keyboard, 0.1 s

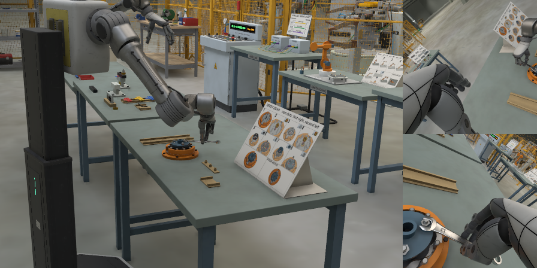R 21 676 2224, -7 100 3, 20 -1 98, 8, tips 16 38 134, 26 62 136, 7 63 135, -11 47 60. L -209 276 2587, 0 100 0, -98 0 22, 104, tips 9 10 133, 25 -112 135, 6 -113 135, -11 -113 131. Base. Camera 743, 0 28 96, 100 -2 0

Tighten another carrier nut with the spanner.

R> a1 s4 e3 x8
